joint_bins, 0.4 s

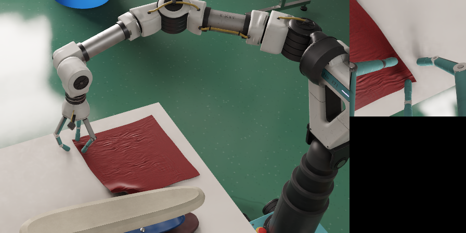R joints 97 47 -111 53 -77 74 -115, 676 -406 13, -1 0 -100, 48 -88 0, 44, tips 0 -29 199, 22 13 199, -26 16 199. Torso joints 278. Base. Camera 1145 724 1336, -43 -58 -69, -86 49 12

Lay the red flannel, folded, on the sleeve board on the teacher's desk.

128 130 128 131 127 128 129 47 128 131 128 124 126 128 130 127 128 128 128 128 128
